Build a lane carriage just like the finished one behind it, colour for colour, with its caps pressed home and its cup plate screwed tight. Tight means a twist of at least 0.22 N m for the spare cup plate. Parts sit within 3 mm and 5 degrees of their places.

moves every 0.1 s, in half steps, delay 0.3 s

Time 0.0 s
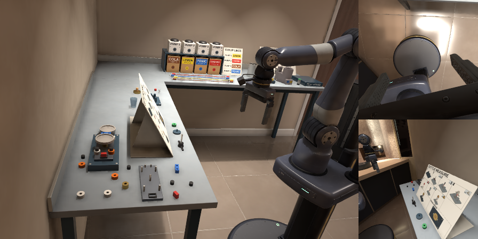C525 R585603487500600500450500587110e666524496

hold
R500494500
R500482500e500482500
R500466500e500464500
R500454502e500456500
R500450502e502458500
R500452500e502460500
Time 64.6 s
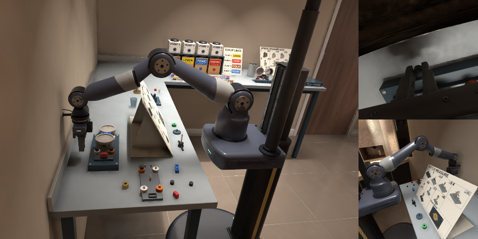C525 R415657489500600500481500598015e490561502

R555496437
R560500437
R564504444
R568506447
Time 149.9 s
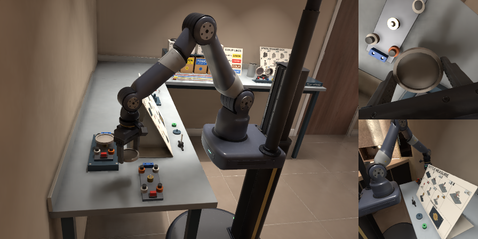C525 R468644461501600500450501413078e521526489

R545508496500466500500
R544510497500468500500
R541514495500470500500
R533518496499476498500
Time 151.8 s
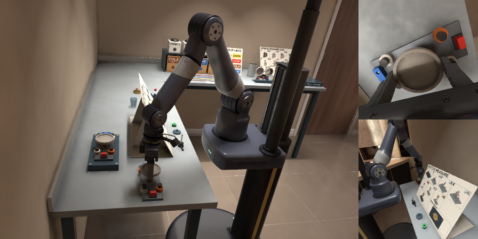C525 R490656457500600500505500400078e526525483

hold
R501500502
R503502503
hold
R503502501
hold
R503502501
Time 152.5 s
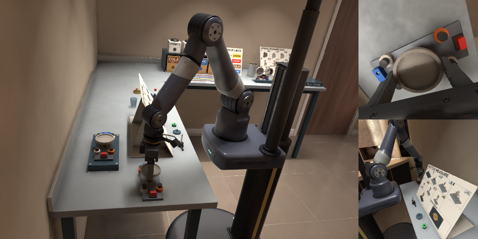C525 R490656457501600501505500400078e526525483

R501502502
R501502502
R501502502
R501502502
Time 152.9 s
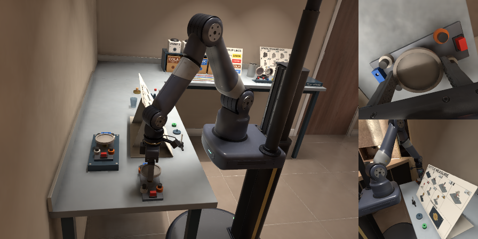C525 R490657457500600500505500400078e525526482

R501502502
R503502501
R503502501
R501502502
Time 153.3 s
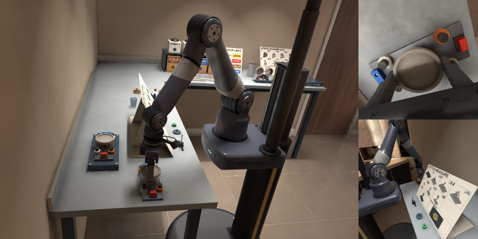C525 R490658457500600500505500400078e525526482

R501502502
R501502502
R501498502
hold
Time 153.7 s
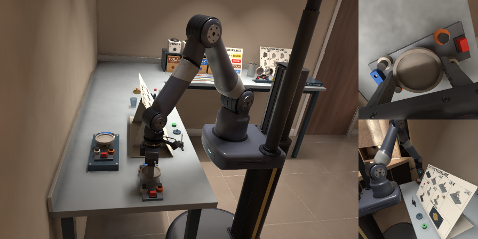C525 R490659457501600501505500400078e524526482

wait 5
R501500502500506500500
R501500502500512500500
R501502502500522500500
R501502502500532500500
R501502502500540500500
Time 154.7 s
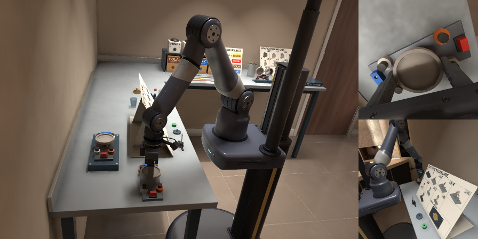C525 R490659457501600500503500400078e524527482

R501502502500548500500
R501502502500552500500
R501502502500552500500
R501502502500554500500
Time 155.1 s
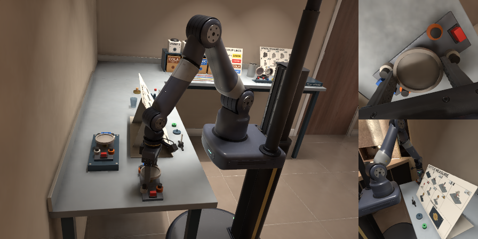C525 R490659457501600500476500403078e524527482

R501500502500554500500
R501500502500554500500
R501502502500552500500
R501502502500550500500
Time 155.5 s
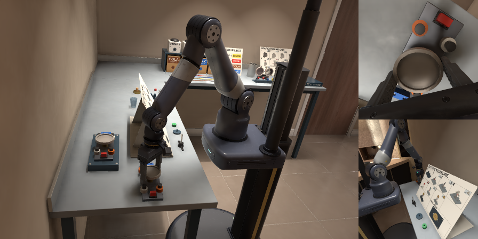C525 R490659457501600500440500420078e524527482

R501502502500552500500
R501500502500554500500
R501502502500554500500
R501502504500552500500
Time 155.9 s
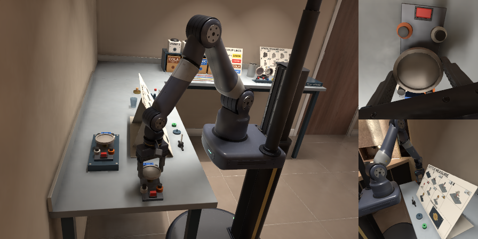C525 R490659457500600500414500449078e524527482

R501500504500550500500
R501500504500552500500
R501502502500552500500
R501502502500552500500
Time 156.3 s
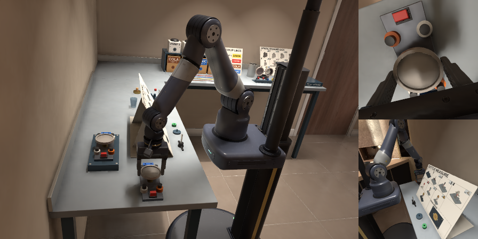C525 R490659457500600499402500482078e524527482

R501502502500552500500
R501500504500552500500
R501500504500552500500
R501502504500552500500
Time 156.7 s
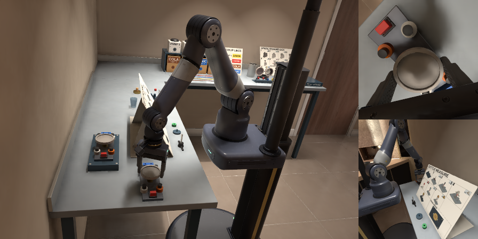C525 R490659457500600499402500521078e524527482

R501502502500552500500
R501502502500552500500
R501500502500552500500
R501500502500552500500
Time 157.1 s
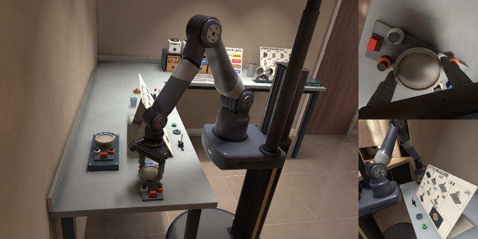C525 R490659457500600499421500562078e524527482

R501502504500550500500
R501502502500552500500
R501500502500552500500
R501500502500552500500
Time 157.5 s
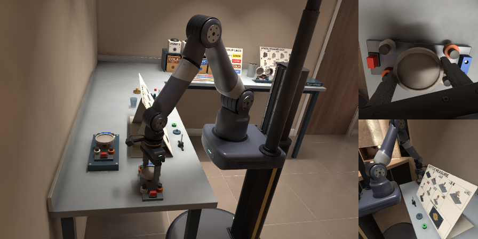C525 R490659457500600500452500588078e524527482

R501502502500550500500
R501502502500550500500
R501500502500552500500
R501500502500552500500
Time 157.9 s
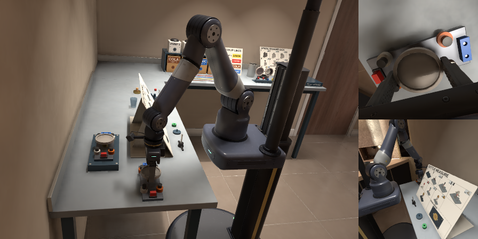C525 R490659457500600500490500599078e524527482

R501502502500550500500
R501502502500552500500
R501500502500552500500
R501500502500552500500
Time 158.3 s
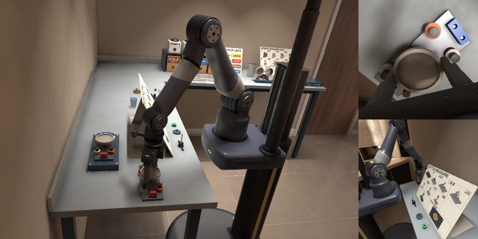C525 R490659457499600500529500596078e524527482

R501502502500552500500
R501502502500552500500
R501500502500552500500
R501500502500552500500
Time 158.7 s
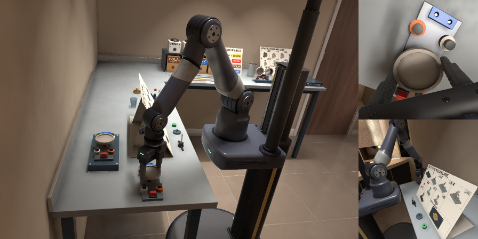C525 R490659457499600500564500577078e524527482

R501502502500550500500
R501502502500550500500
R501500502500552500500
R501500502500552500500
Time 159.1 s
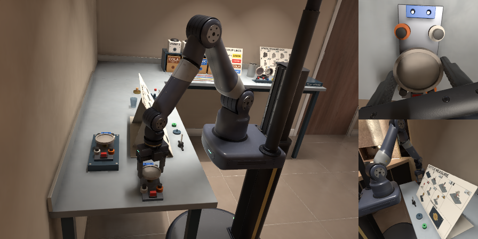C525 R490659457500600500589500546078e524527482

R501502502500552500500
R501502502500552500500
R501500502500552500500
R501500502500552500500
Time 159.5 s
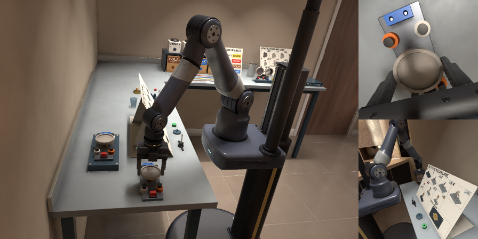C525 R490659457500600501600500508078e524527482

R501500502500550500500
R501502502500546500500
R501502502500540500500
R501500502500532500500
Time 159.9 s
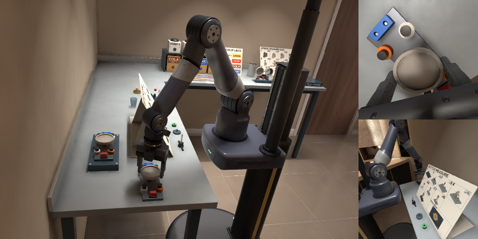C525 R490659457500600501595500469078e524527482

R501500502500524500500
R501500502500514500500
hold
hold
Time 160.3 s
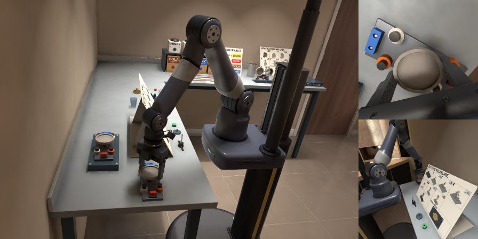C525 R490659457500600501583500444078e524527482

R501500502500500500504
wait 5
R501498502500500500518
hold
hold
hold
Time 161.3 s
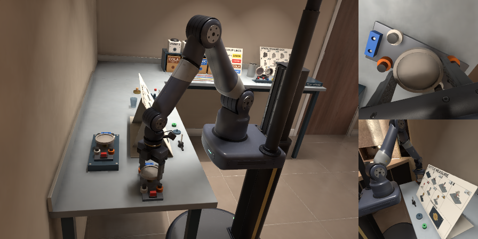C525 R490659457500600501580500440078e524527482

hold
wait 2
R501500502500486500500
R501500502500440500500
R501498502500400500500
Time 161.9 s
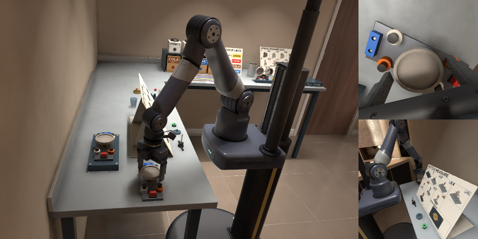C525 R490659457500600501580500440096e524527482

R503498501500384500500
R503498501499380498500
R501500502499382498500
R499500503500384500500
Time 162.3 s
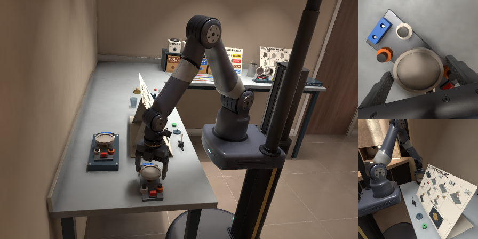C525 R490659457500600501597500477096e524527481

R501498502500382500500
R501498502500382500500
R501500502499382498500
R501500502499382498500
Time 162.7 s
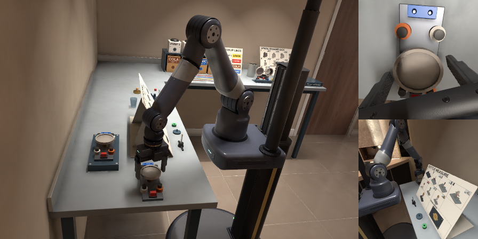C525 R490659457500600501579500562096e524527481

R501498502500384500500
R501498504500384500500
R501498504500382500500
R501498502500398500500
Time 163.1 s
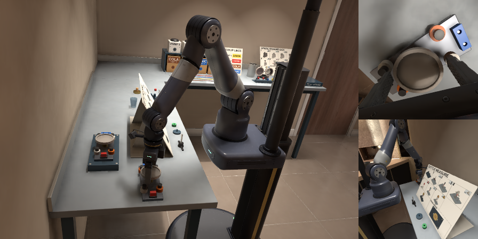C525 R490659457500600501499499600096e524527481

R502500499500442500500
R503500501500480500500
hold
R501498502
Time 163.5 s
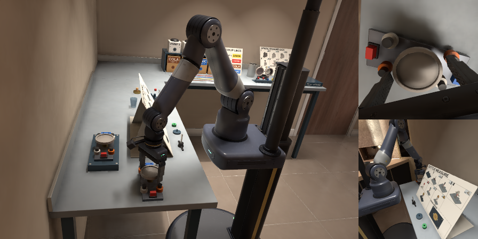C525 R490659458500600500431499572096e524527482

hold
hold
R501498502500500500494
hold
R501500502500500500494
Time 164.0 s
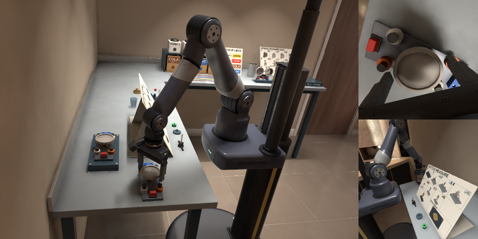C525 R490659457500600500419499559096e524527482

R501500502
R501498502500500500494
R501498502
R501498502500502500494
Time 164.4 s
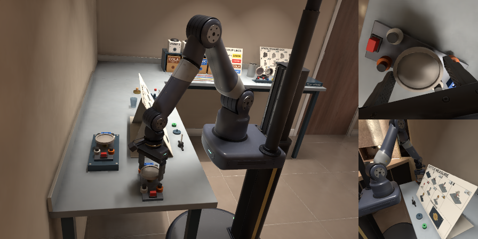C525 R490659457500600501419499559086e524527481

hold
R501498502498500501494
hold
hold
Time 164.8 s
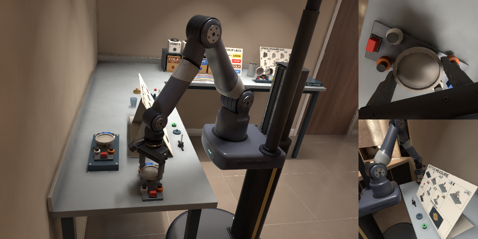C525 R490659457500600501420499560078e524527481

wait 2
R501498502500504500500
R501498502500516500500
R501498502500526500500
R501498502500530500500
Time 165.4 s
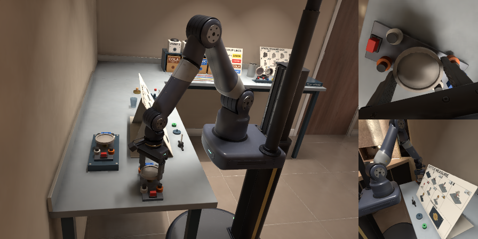C525 R490659457500600500420499560078e524527482

R501498502500530500500
R501498502500530500500
R501498502500530500500
R501498502500530500500
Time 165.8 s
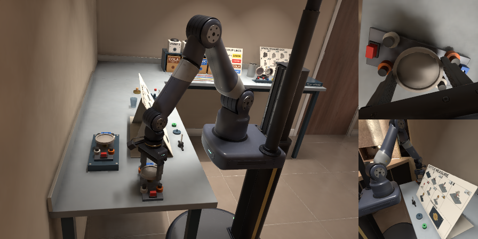C525 R490659457500600500431499572078e524527482

R501498502500530500500
R501498502500530500500
R501498502500530500500
R501498502500530500500
